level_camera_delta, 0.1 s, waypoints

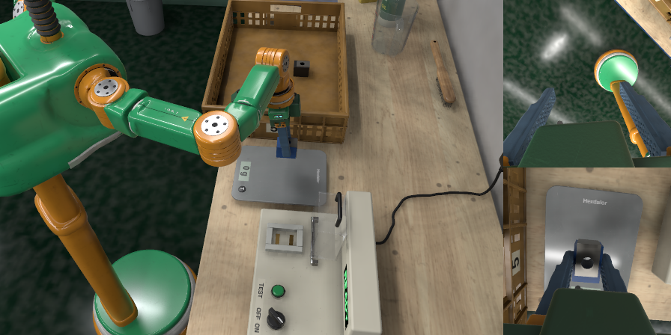R 64 757 688, 15 99 -2, -10 0 -100, 31. L -321 581 1125, 0 100 0, 63 0 -78, 80. Camera 870, -2 77 64, 100 2 0

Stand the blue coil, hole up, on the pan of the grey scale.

R504563494499501498489 L500500501500500500500
